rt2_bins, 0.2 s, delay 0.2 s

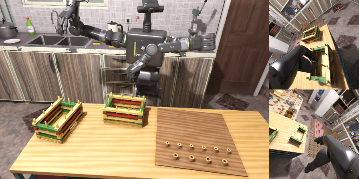R 310 -428 503, 0 0 -100, 99 -14 0, 96, tips 15 -12 123, 21 106 124, 4 106 125, -13 107 122, -28 104 102. L 383 6 248, 2 1 -100, -52 85 0, 1, tips 15 -38 124, 23 -55 126, 6 -52 125, -10 -40 65, -22 -39 58. Base. Camera 1331 257 806, -82 -21 -54, -26 97 2

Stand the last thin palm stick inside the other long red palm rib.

0 128 128 128 128 128 128 0 128 128 128 128 128 128 128 128 128 128 128 128 128 128 128 128 128 125 126 131 128 255 127 128 128 128 128 128 128 128 128 128 128 128 128 128 128 128 128 128
